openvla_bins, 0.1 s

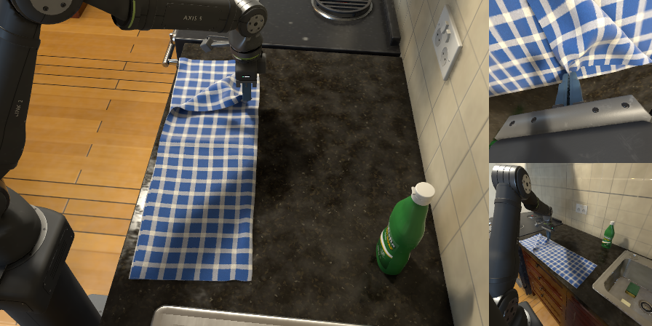R 6 -168 1099, 2 61 79, 0 -79 61, 2. Camera 790, 1 -63 -77

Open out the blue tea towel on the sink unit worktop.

139 116 123 130 123 110 0
